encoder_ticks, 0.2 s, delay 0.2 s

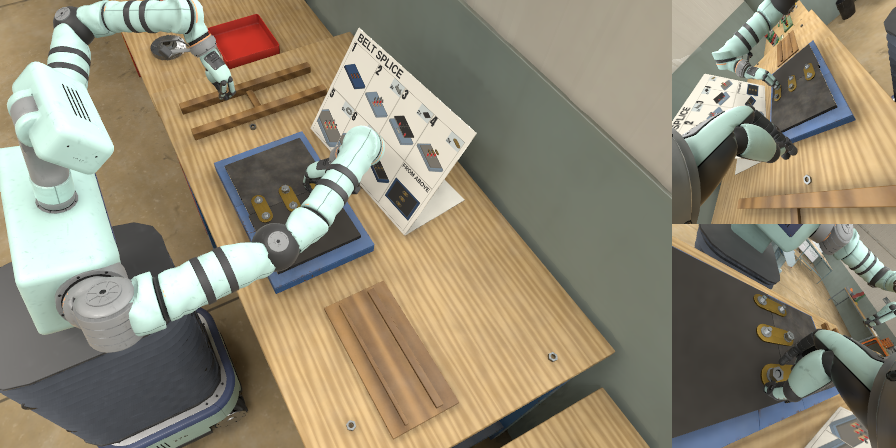R joints 97 22 -52 37 157 -133 -49, 586 -35 912, 0 1 -100, -74 67 0, 19, tips 13 18 105, 13 61 106, 5 37 62. L joints 71 95 -40 112 144 -79 -6, 470 271 1004, -1 1 -100, -42 91 1, 0, tips 11 -47 100, 16 -33 102, 4 -37 103. Torso joints 159. Base. Camera 290 -717 1887, 25 50 -83, 90 -44 0
3153,2303,1457,2473,3830,531,1495,19,13,18,105,13,61,106,5,37,62,2861,3133,1588,3323,3686,1150,1980,0,11,-47,100,16,-33,102,4,-37,103,159,0,0,2048

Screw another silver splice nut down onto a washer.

3154,2302,1455,2474,3827,532,1498,10,13,24,105,13,55,106,5,37,62,2860,3133,1589,3323,3687,1150,1979,0,15,-50,98,16,-31,101,4,-37,102,158,0,0,2048
